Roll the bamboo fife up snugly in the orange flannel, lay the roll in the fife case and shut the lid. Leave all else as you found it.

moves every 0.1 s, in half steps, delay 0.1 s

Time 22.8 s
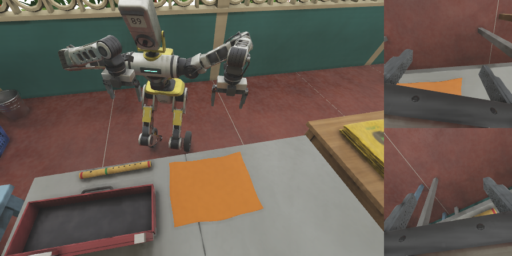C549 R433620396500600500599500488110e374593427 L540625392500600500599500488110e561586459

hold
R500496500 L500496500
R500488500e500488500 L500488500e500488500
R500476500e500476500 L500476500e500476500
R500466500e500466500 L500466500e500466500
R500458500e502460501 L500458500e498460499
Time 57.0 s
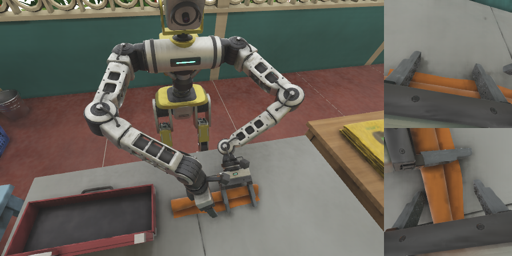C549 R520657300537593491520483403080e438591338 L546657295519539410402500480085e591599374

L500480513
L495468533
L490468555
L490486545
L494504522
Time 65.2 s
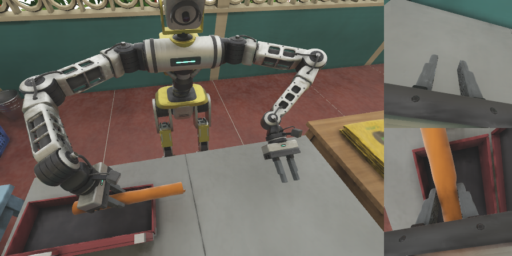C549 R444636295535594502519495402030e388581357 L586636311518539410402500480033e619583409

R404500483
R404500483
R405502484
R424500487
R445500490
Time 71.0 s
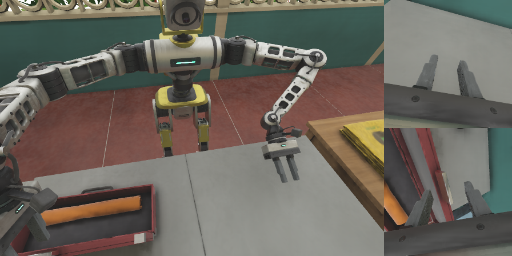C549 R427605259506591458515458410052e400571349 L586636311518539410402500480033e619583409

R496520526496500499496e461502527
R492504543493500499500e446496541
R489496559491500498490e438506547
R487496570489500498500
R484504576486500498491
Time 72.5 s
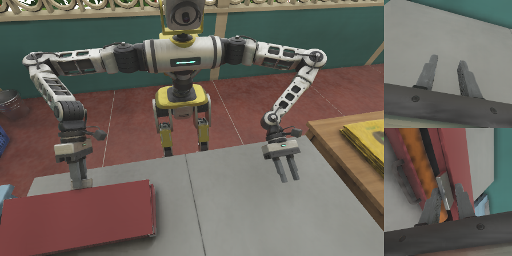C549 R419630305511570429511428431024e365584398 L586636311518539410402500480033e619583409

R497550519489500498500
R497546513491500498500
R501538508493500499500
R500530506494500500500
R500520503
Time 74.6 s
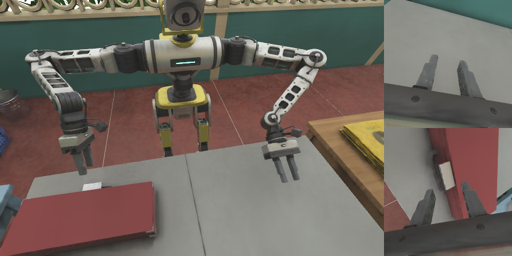C549 R417628318508587451514450414044e365583398 L586636311518539410402500480033e619583409

hold
hold
hold
hold
hold
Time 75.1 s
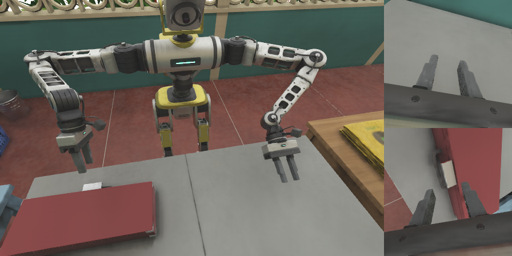C549 R417627318508588453514453413044e365583398 L586636311518539410402500480033e619583409

hold
hold
hold
hold
hold
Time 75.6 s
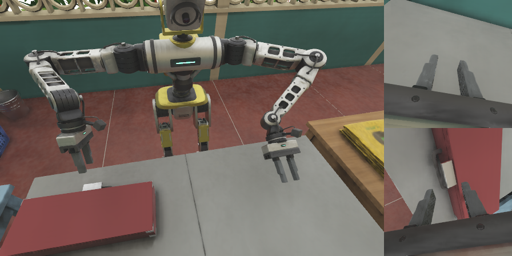C549 R417627318508588453514453413044e365583398 L586636311518539410402500480033e619583409

done
